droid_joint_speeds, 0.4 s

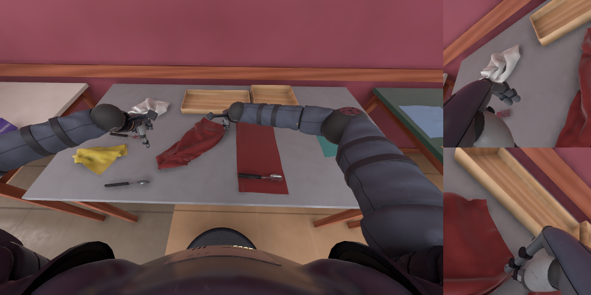R joints 78 18 -101 76 44 -53 70, 651 -26 28, 3 2 -100, 99 15 3, 0, tips 10 46 123, 24 46 124, 6 65 124, -10 43 56, -22 42 51. L joints 72 69 -83 120 45 -70 71, 518 303 118, 0 -1 -100, -98 -21 0, 79, tips 15 1 124, 23 -91 125, 6 -94 125, -10 -40 66, -21 -39 60. Torso joints 683. Base. Head 0 54. Camera 123 0 584, 58 0 -81, 0 -100 0

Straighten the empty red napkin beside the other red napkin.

[0.00, 0.00, 0.00, 0.00, 0.00, 0.00, 0.00, 1.00, 0.000, 0.000, 0.000, 0.000, 0.000, 0.000, 0.000, 0.000, 0.000, 0.000, 0.000, 0.000, 0.000, 0.000, 0.000, 0.00, -0.67, 0.06, -0.50, -0.13, -0.30, 0.32, 0.52, 0.000, -0.038, 0.000, 0.000, 0.026, 0.001, 0.000, 0.038, 0.000, 0.000, 0.000, 0.000, 0.000, 0.000, 0.000, 0.000, 0.000, 0.000, 0.000, 0.00, 0.00]
